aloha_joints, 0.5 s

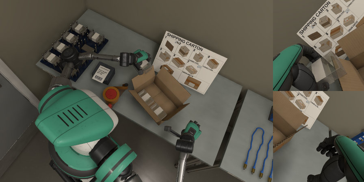R joints 85 102 -59 134 -98 61 -148, 431 -332 1060, 14 1 -99, 99 8 14, 62, tips 15 8 125, 21 86 125, 4 86 126, -13 86 122, -27 88 109. L joints 83 43 -61 112 45 -85 55, 573 112 1050, 21 -1 -98, -97 7 -21, 51, tips 15 -12 125, 23 -78 125, 6 -77 126, -10 -42 56, -22 -42 51. Torso joints 228. Base. Camera -2 -268 2122, 35 24 -91, 69 -72 8
[1.454, 0.752, -1.056, 1.958, 0.779, -1.480, 0.961, 0.53, 0.015, -0.012, 0.125, 0.023, -0.078, 0.125, 0.006, -0.077, 0.126, -0.010, -0.042, 0.056, -0.022, -0.042, 0.051, 1.479, 1.787, -1.027, 2.330, -1.708, 1.070, -2.578, 0.65, 0.015, 0.008, 0.125, 0.021, 0.086, 0.125, 0.004, 0.086, 0.126, -0.013, 0.086, 0.122, -0.027, 0.088, 0.109, 0.228, 0.000, 0.000, 0.000]

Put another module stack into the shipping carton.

[1.482, 0.526, -1.114, 1.851, 0.691, -1.538, 1.033, 0.38, 0.016, -0.030, 0.122, 0.023, -0.069, 0.124, 0.006, -0.067, 0.123, -0.010, -0.042, 0.056, -0.021, -0.042, 0.050, 1.479, 1.787, -1.027, 2.332, -1.708, 1.070, -2.577, 0.65, 0.015, 0.008, 0.125, 0.021, 0.085, 0.125, 0.004, 0.086, 0.126, -0.012, 0.086, 0.121, -0.027, 0.088, 0.109, 0.228, 0.000, 0.000, 0.000]
